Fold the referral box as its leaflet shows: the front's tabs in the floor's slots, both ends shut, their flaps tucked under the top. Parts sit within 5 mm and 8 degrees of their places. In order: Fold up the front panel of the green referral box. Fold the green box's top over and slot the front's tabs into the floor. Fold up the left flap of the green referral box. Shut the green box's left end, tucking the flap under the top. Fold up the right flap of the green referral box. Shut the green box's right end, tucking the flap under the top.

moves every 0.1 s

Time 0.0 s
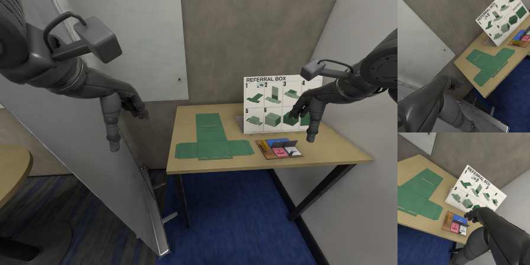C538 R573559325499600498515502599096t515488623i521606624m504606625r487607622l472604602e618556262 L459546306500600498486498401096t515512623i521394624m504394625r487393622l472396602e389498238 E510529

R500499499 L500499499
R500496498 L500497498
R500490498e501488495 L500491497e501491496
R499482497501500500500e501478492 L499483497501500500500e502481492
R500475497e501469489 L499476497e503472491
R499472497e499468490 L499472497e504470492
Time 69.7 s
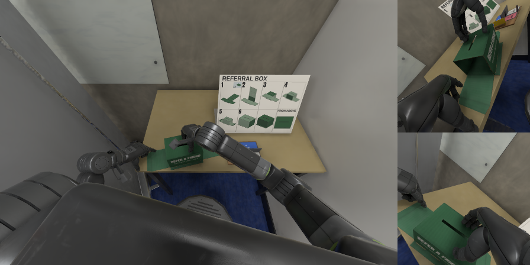C556 R487628319484598494462499593058t515510625i521583625m504582625r487584622l472586609e571612271 L437647307505600504448506415070t515510624i516396624m505455586r489460580l479461585e419619211 E514555

Rt501503500 Ll501507468
Rm499502501 Lm500502493l499497487
Lm500500495r500500498l501500498
Ll501500498
Ll500500498
Rt501503501m500503502 Ll500500498
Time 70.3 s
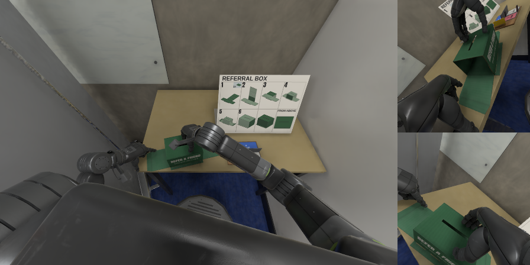C556 R487628319483598495462499592058t515510624i521583625m504582625r487584622l472586609e571612270 L437647307505600504448506415071t515512623i515396624m506456574r490460567l479461561e419619211 E514555

Ll500500498
Rt501504501
L500501502500500501500t500490501i499505501
L497502503501501501500t500484501i499511501
L497506503501502501500t500485499i500512501
L498510502501501501500t500488493e494496495
L500514501t501488486i501508491e493494494
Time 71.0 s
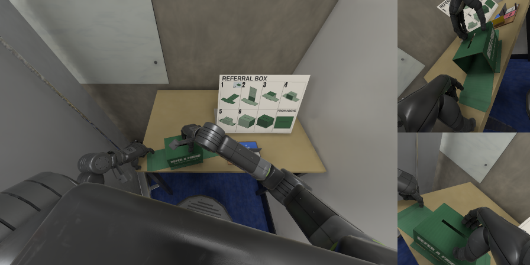C556 R487628319483598495462498593057t515510625i521583625m504582626r487584622l472586609e571612270 L436649308504600505446507416047t515495622i515409626m506456574r490460567l479461560e418618210 E514555

Rm499504500 L501515501t501490485i500509486e492494494
L501513501t500496491i501510483e494495496
Rt501504500 L500511501t500499497i500503495e498497497
L500509501t500492497i500505503m500500498r500499498l500500499
L501507501t500499498i500500498m501500500r500499500l500499500
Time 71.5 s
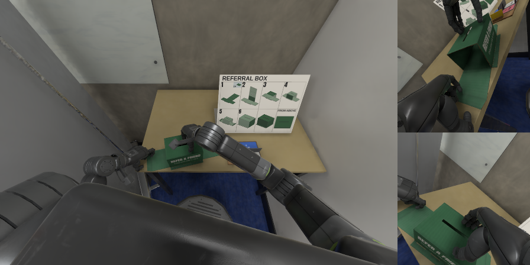C556 R487628319484598494462499592057t515511624i521583625m504583625r487584622l472586609e571612271 L436655308503600506447507416031t516484608i516421613m506456574r490460566l479461560e416616209 E514555

L504505502t500496500i501505497m500500499r500500499l500500499
Rt501504500 L506503502t501490498i502513491m500500498r500500498l500500498
Rm500503501 L508501503t502483495i503517491m500500497r500500497l501500497
L507500503t500504499i499496498m500500501r500500501l500500501
L506500503i498489502
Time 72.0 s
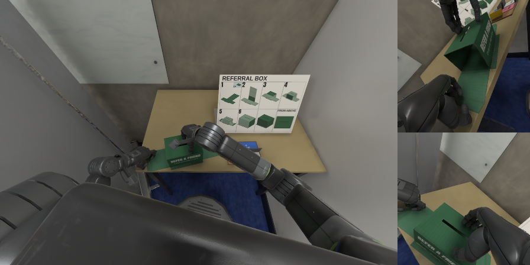C556 R487628319483598494462499592058t515511624i521583625m504583625r487584622l472586609e571612271 L438656308503600506447507416010t517471604i518435604m506456572r490460564l479461557e418617209 E514555

L505500502l500500502
Lm500500501
Rm500503502 L502501501t500503501
hold
Rt501504501 Lt501503500
hold
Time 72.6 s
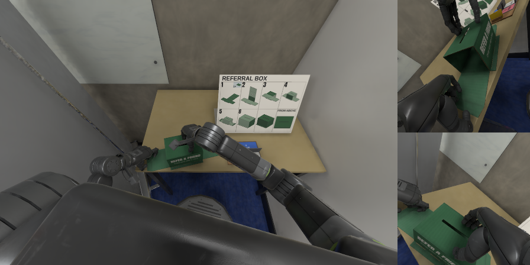C556 R487628319483598495462498593057t515511624i521583625m504583626r487584622l472586609e571612270 L440656309503600506446507416029t515483607i516423607m506457574r490460566l479461559e418618210 E514555

Lt502502500
Rm499503501 L501502501t502502500
L503502501
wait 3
L504503501t503501500
L505503501
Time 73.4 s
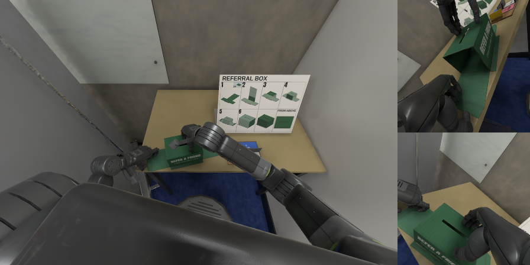C556 R487628319483598495462498592057t515510625i521583625m504583626r487584622l472586609e571612271 L440656309503600506446506416030t514484607i516423607m506457574r490460566l479461559e419618210 E514555

Lt504501500
hold
Rm500503501 Lt504501500
L502503501t504501500
hold
L503503501
Rm500503500 L505503502e497498498
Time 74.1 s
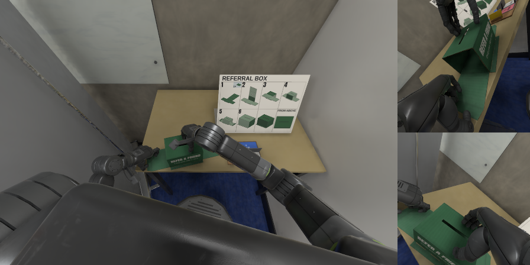C556 R487628319483598495462498593057t515511625i521583625m504583626r487584622l472586609e571612271 L441656309503600505446506416029t516484607i516423607m506457574r490460566l479461559e419618211 E514555

Le496497499
Rt501504500
Rt501504500 L502503501t503500500
hold
Rm500502501 Lt502500500
L502502501500500499500
L502500501501500496500
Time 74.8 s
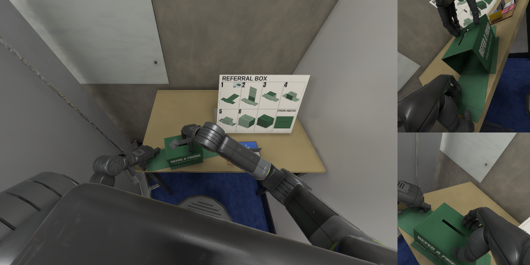C556 R487628319483598494462499593057t515511624i521583625m504583625r487584622l472586609e571612271 L442656309503600505446506416029t517484607i516423607m506457574r490460566l479461559e418618211 E514555

L503496501502500493500
L502494501503500488500
L501492501504500483500t499500500
L500491501505500480500t498500500
L500491502505500480500
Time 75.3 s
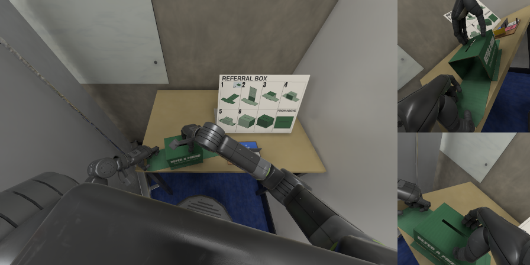C556 R487628319483598494462499593057t515511624i521583625m504583625r487584622l472586609e571612271 L444653309524597511449522417029t517484607i516423607m506457574r490460566l479461559e415615208 E514555

Rm499502501 L500494502503499487500
Rm499502502 Lt499500500
hold
hold
L502499502502501493500
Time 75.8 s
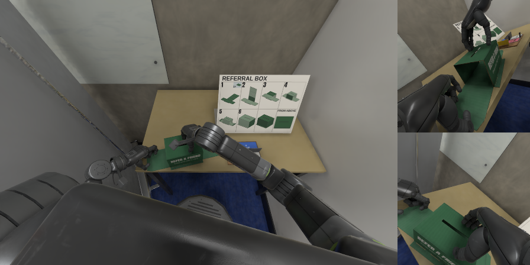C556 R487628319483598495462498592058t515510624i521583625m504583625r487584622l472586609e571612270 L444651309535593514453530417029t516484607i516423607m506457574r490460566l479461559e415614207 E514555

L503498503503501487500
L504498503503500489500
L506498503501500496500
L509499504499500505500
L510501504497500511500
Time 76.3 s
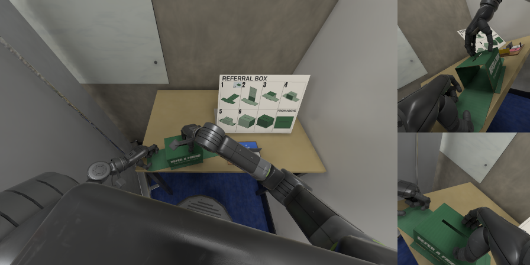C556 R487628319483598495462498592058t515510624i521583625m504583626r487584622l472586609e571612270 L447650310544588516455537419029t516484607i516423607m506457574r490460566l479461559e416615207 E514555

Rt501505501 L511502504496500514500
L508503503496500515500
L501502501496500517500
L492500498496500518500e499502503
Rm500502500 L486498497495500518500
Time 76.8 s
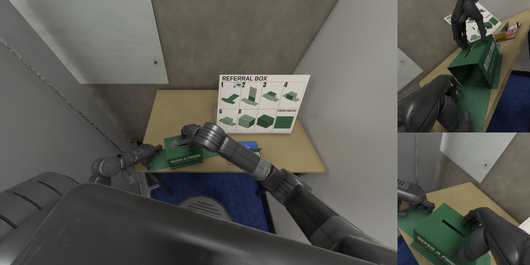C556 R487628319483598495462498592057t515511625i521583625m504583626r487584622l472586609e571612270 L447652310520598510448519417029t516484607i516423607m506457574r490460566l479461559e415616210 E514555

L485498498495500517500
L486503499497500511500
L488509499499500505500
Rt501505500 L492515499
L498514500
